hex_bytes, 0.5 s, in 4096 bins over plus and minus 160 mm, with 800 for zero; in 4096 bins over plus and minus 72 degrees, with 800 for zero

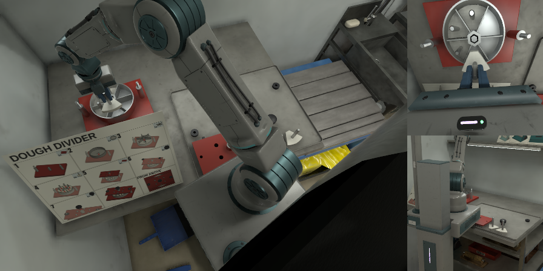R -329 659 462, 0 100 0, 91 0 41, 11. Base. Camera 809, 2 90 43, 100 -2 0

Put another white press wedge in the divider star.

8058078A7800800800FFF800800800
